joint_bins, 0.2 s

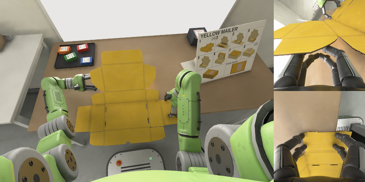R joints 10 -38 59 91 122 150 -68, 361 -233 757, 0 6 -100, -100 4 1, 81, tips 19 -47 146, 18 50 145, -18 48 147, -18 -46 146. L joints 22 14 29 39 127 -135 -16, 541 133 814, 7 -98 -17, -59 10 -80, 0, tips 18 3 145, 18 -6 146, -18 -5 146, -18 4 146. Torso joints 612. Base. Camera 95 -7 1442, 49 -7 -87, -13 -99 0

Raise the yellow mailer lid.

128 128 128 128 128 128 128 157 127 129 128 128 127 129 128 128 128 128 127 128 125 125 132 128 142 118 131 0 128 128 128 128 128 128 128 128 128 128 128 128 128 128 128 128
